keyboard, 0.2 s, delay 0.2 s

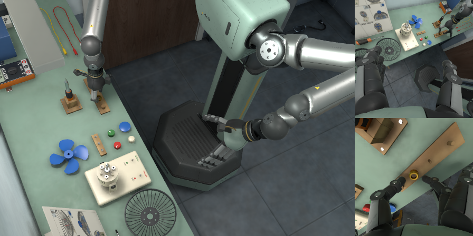R -179 1406 931, 1 100 0, 20 0 98, 36, tips 0 -28 145, 23 100 131, 0 26 147, -23 102 129. L 209 1049 550, -66 73 16, 3 -18 98, 126, tips 0 76 145, 23 -74 147, 0 -74 147, -23 -74 147. Base. Camera 2250, 10 86 51, 99 -11 0

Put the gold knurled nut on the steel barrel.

R> f1 w1 x2 thumb 0 2 0 index 0 -1 1 middle 0 -2 0
